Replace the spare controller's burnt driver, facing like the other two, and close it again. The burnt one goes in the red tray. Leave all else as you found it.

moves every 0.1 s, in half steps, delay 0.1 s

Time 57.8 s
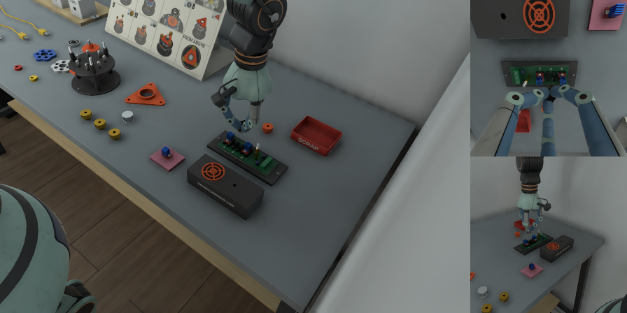C547 R515621386500600500462500593008t500493645i510506645m485507646e464497352

R591482526
R598494527m508498497
R599502529t500502499i495497498m506497498
R599504529t500503499i494497497
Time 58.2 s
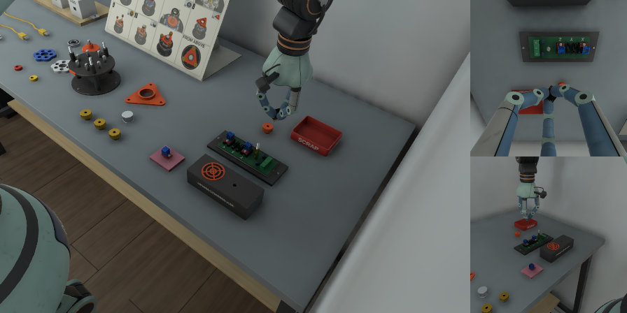C547 R535617392499600500462500593008t500492645i511506646m486508646e472506353

R594512527m507496497
R583526524i493498497
R557534516
R530534508i493499497m507497497
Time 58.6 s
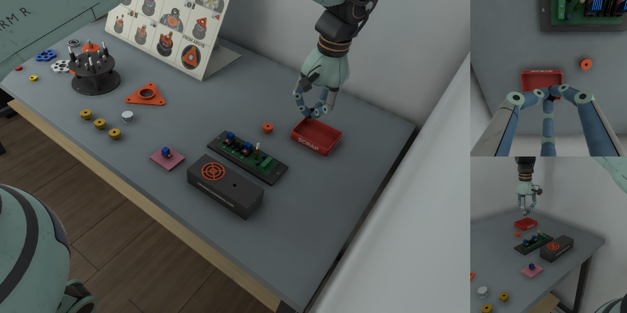C547 R554621397499600500462500593007t500493645i511505646m486507646e483525357

R511526503t500502499i495500498m506498497
Rt500501499
R501502502i496500498m505499498
hold
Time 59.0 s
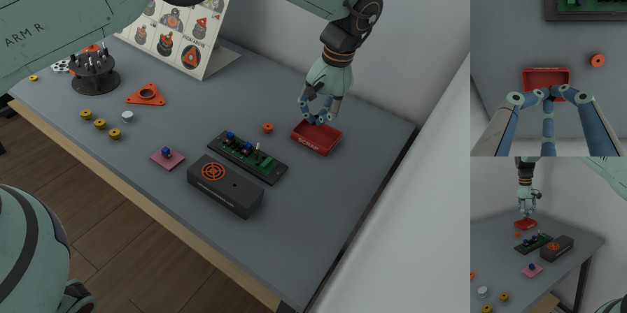C547 R557626398500600500462500593008t500493645i511505646m486507646e486533358

hold
Rm505498498
hold
R500510500
R500524500
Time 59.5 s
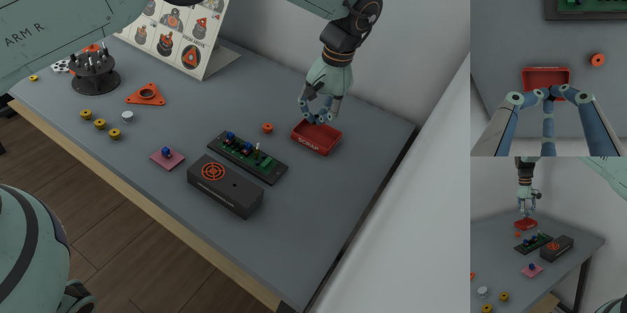C547 R557626398500600500462500593008t500493645i511505646m486508646e486532358

R500538500i495500499
R500546500
R500538500
R500524500i495500498
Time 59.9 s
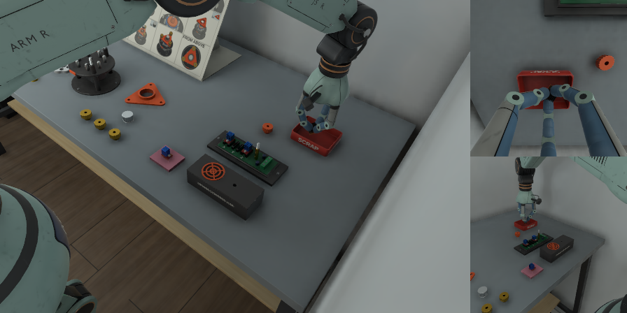C547 R557633398500600500462500593008t500493645i511506646m486508646e487537359

R500514500
Rt500501500
Ri496501499
Ri495501498m507497497
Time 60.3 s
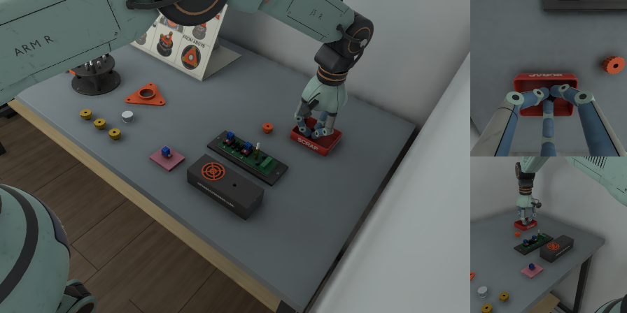C547 R557637398500600500462500593008t500493645i511505646m486507646e488539359

Rt500502499
Rt500501499i497500499m504499498
Rt500499500i500500501m500501500
R500500500t500497500i502501500m498501500
Rt500495500i504502500m496502500
Rt500488501i508505500m493505500
Rt500489501i507505501
Ri506504501m499501500
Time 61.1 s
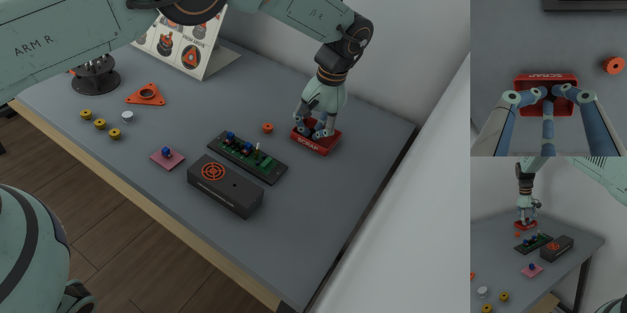C547 R557637398500600500462500593018t500486646i514507646m481510646e488539359

Ri502502500
R500492500t500499500i500501500
R500478500t500499500
R497460499500494500500m501500500
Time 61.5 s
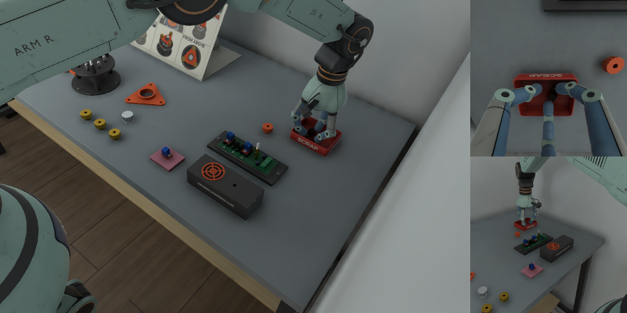C547 R557636398500600500462500593028t500479646i519511646m480511646e488538359

R492442498500480500500
R474436494500468500500
R450442489500460500500
R428458483498456501500
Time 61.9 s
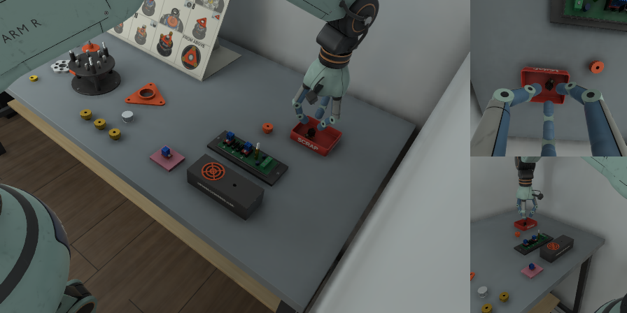C547 R554625397500600500450500587028t500478646i519511646m481511646e484528357

R412476479498452501500
R404492477498448501500
R401498476498448501500
R401500476500450500500
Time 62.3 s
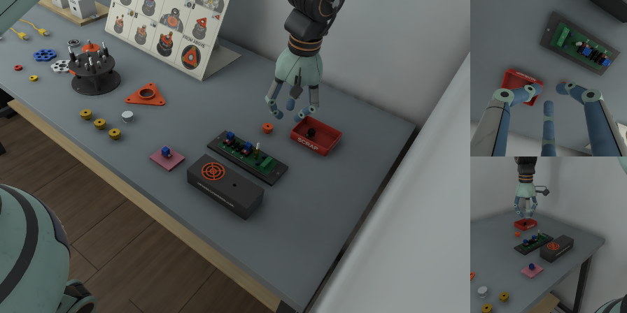C547 R536619393501600500422500563028t500478646i519511646m481511646e474509355

R401500476500450500500
R401500476499450503500
R401500476499450503500
R401500476498448501500
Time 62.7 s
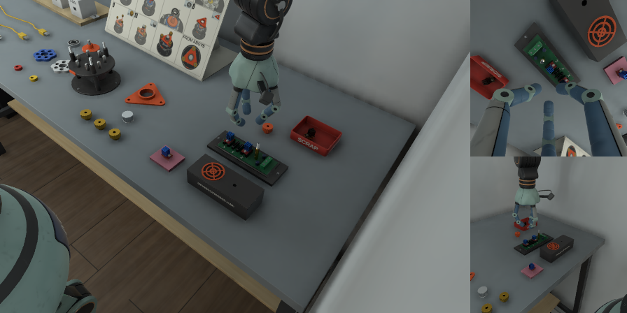C547 R514619387501600501404501528028t500478646i519511646m481511646e462496351

R401500476498448501500
R402502478498450501500
R401504476498450501500
R409512478499452503500
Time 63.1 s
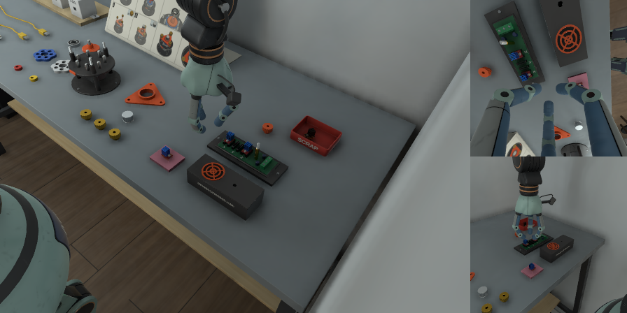C547 R492619382501600500401501489028t500478646i519511646m481511646e451487348

R420528481499456503500
R445536488498468501500
R474534494500482500500
R492524498501492502500
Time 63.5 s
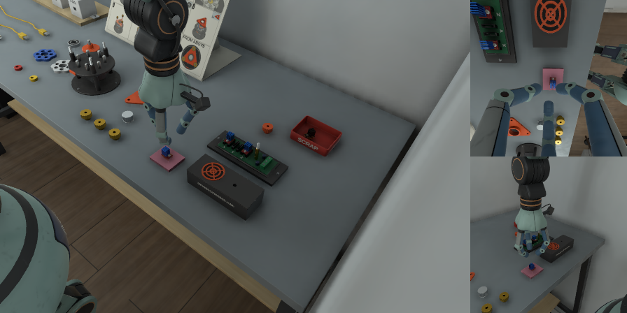C547 R475624378501600500409500458028t500478646i519511646m481511646e445484349

R499512498
R500504500500500500500
hold
hold
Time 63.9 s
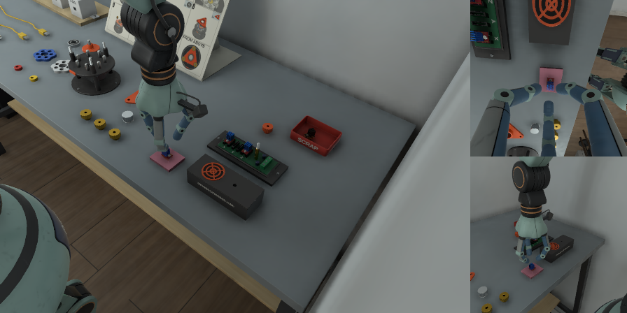C547 R474627378500600500411500454028t500478646i519511646m481511646e447486351

hold
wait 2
R499510498500504500500
R496518498500510500500
R496524498500510500500
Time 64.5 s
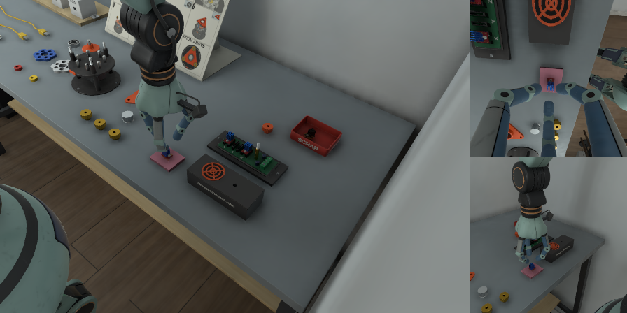C547 R474628377500600500410500456028t500478646i519511646m481511646e447486351

R498524497500508500500
R500522500
R500518500500502500500
R500510500
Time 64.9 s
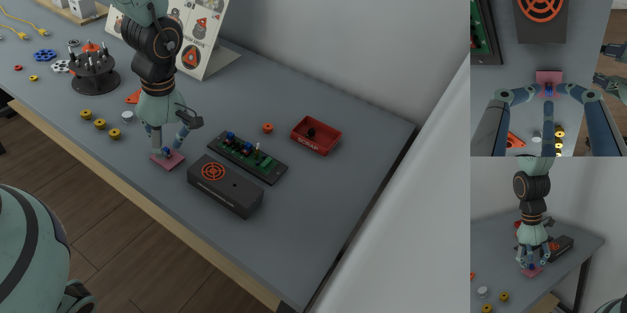C547 R473633377500600500408500461028t500478646i519511646m481511646e450489354

hold
hold
Rt500504500i496498500m504498500
hold
Rt500504500i496497500m504498500
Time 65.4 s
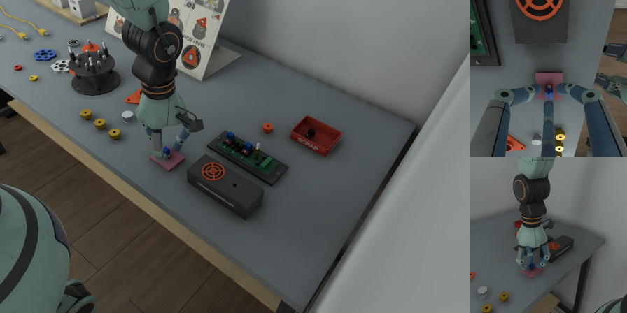C547 R473634377500600500408500461026t500479646i518511646m482511646e451490355

Rt500504500i496497500m504498500
Rt500504500i496497500m504498500
Rt500504500i496498500m504497500
Rt500504500i496498500m504497500
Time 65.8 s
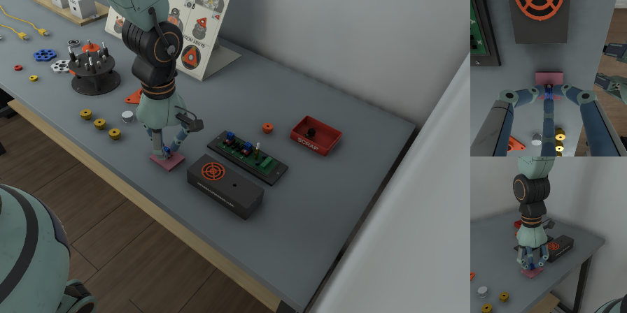C547 R473634377500600500408500461015t500485646i513508647m486508647e451490355

Rt500502499i497498498m503498498
Rt500502498i496497497m504498497
hold
Ri496498498
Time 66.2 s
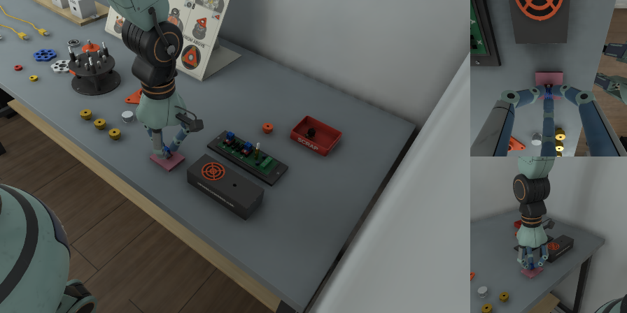C547 R473634377500600500408500461013t500485646i512507646m488507646e451490355

hold
hold
R500486500t500506498i493496497m507496497
R500468500500504500500t500508497i490495495m510494495
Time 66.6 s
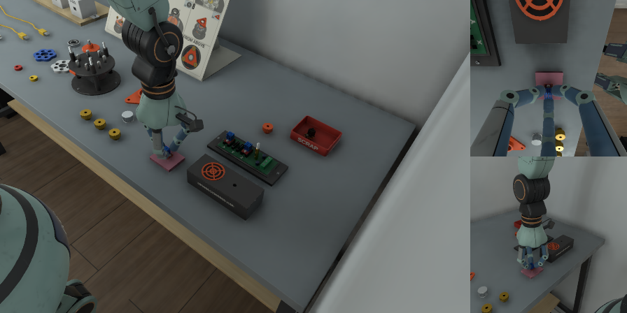C547 R473634377500600500408500461013t500485646i512507646m488507646e451490355

R504450500501522502500i489494494
R513442502503544505500
R533444506505560504500
R553454509505568504500t500507496
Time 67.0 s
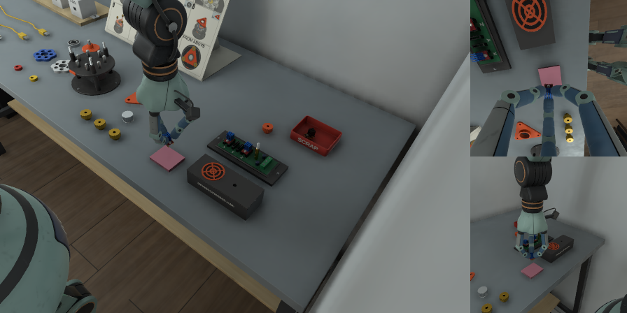C547 R475623377499600502401499484011t500486646i512507646m488507646e446484349

R569470511506572503500
R574486513506570503500
R575496515505570501500
R577500514507572501500
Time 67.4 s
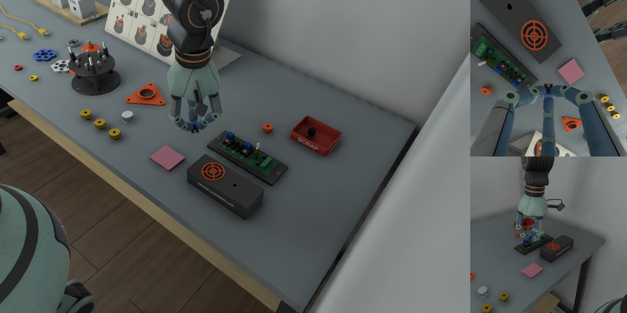C547 R491617380499600507407496537011t500486646i512507646m488507646e449484345

R577506514508572498500
R572514514507570496500
R560528512505566497500
R546538508505560497500
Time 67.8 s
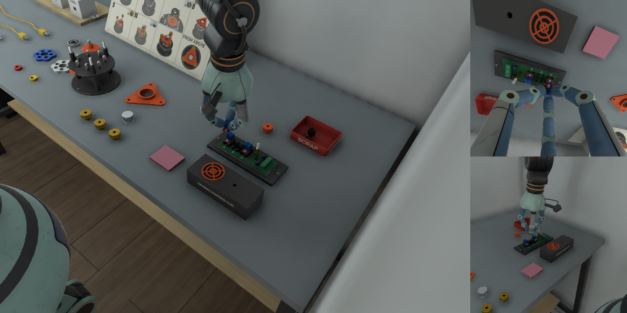C547 R507620384505599511440494580011t500486646i512507646m488507646e456489346

R524538505505538497500
R505528501503518498500
R499516498
hold
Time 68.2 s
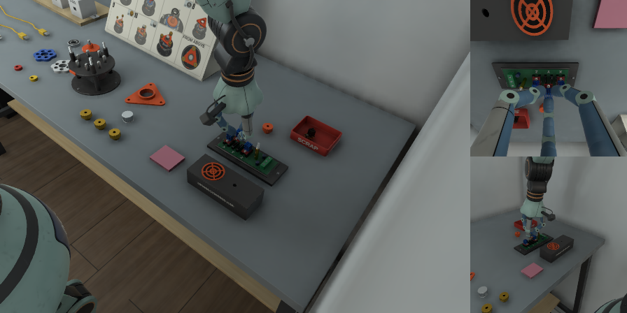C547 R512627384509599512462492592011t500486646i512507646m488507646e462494349

R500502500499500498500
hold
hold
hold
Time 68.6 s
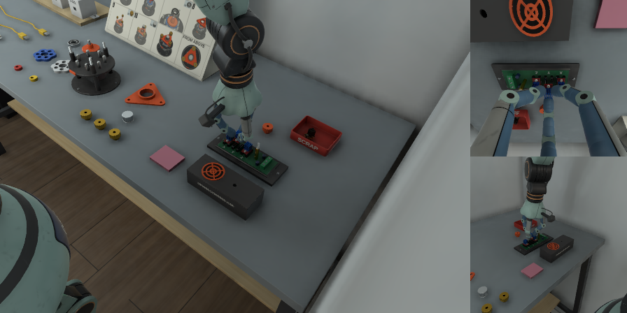C547 R512627384509599512462493592011t500486646i512507646m488507646e462495350

hold
R500510500
R498518501501502502500
R499518503
R500512500500502500500
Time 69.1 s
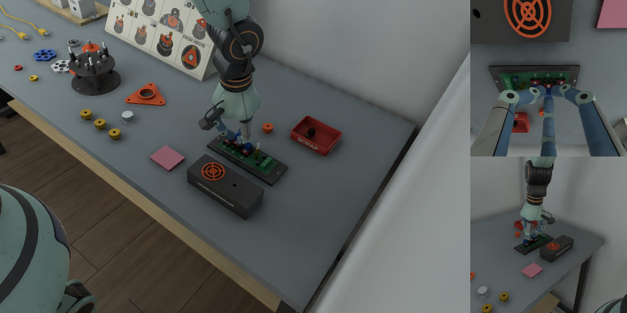C547 R511630385509599512463492592011t500486646i512507646m488507646e463496350

R500510500
R500508500
R500506500
hold
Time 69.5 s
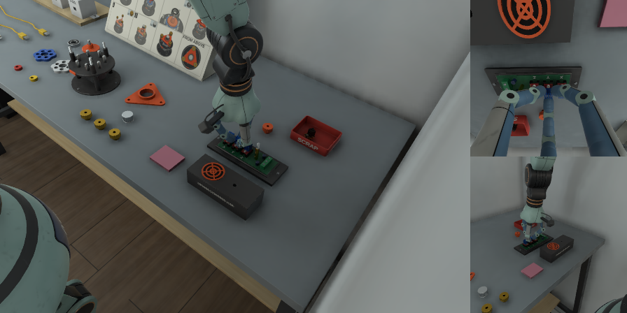C547 R511632385509599512463492593011t500486646i512506646m488507646e465497351

R499500498
hold
Rt500505498i493495496m508496496
Rt500502500i498498499m503499499
Rt500499500i501500500m499500500
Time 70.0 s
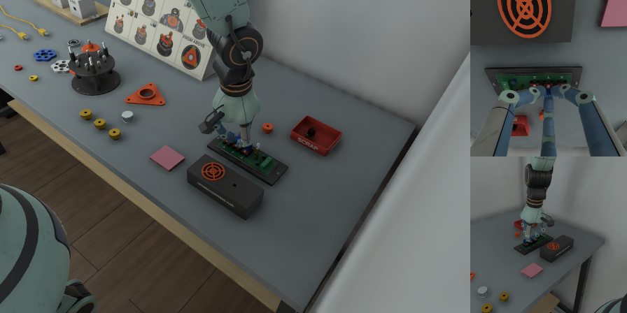C547 R512632385509599512463492593011t500486646i512506646m488507646e465498351

Rt500497500i503502500m497501500
Rt500496500i503502500m497501500
Rt500497500
Rt500499500i503501500m499501500
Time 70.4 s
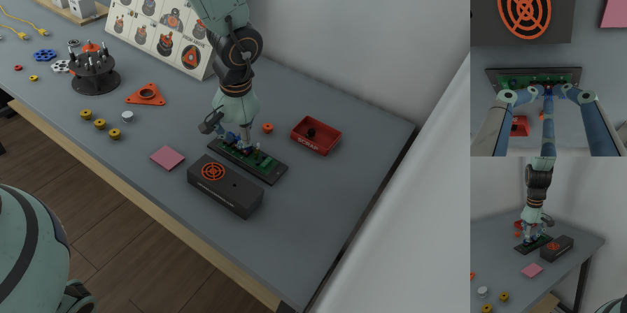C547 R511632384509599512463492593019t500482646i514508646m484509647e465498351

Ri502501500
hold
R499500498
R498498497t500499500
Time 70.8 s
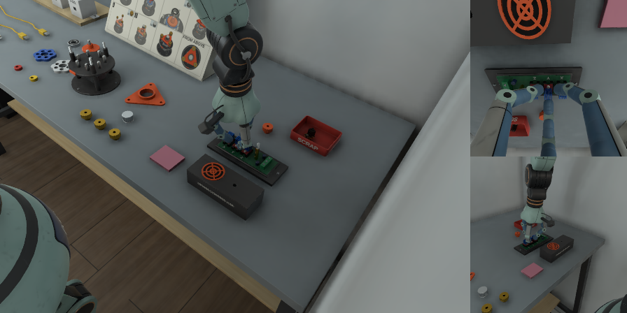C547 R511632384509599512463492593021t500482646i517509646m483509647e465497351

R498492497
R498488501498500501500
R501488506494500506500
R507490508489500509500
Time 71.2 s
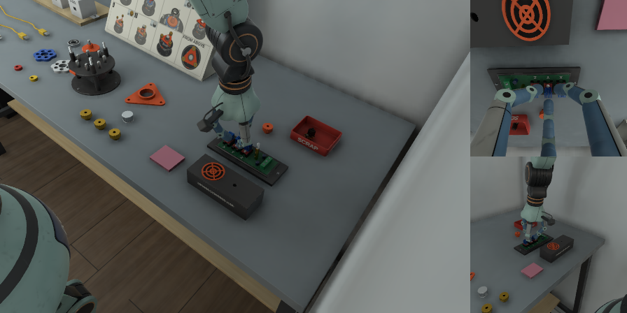C547 R511630384508599511463493593022t500481646i517509646m483510647e464496350

R509492508485500511500i501501500
R508494509485500511500t500499501
R504496507491500508500
R501498502
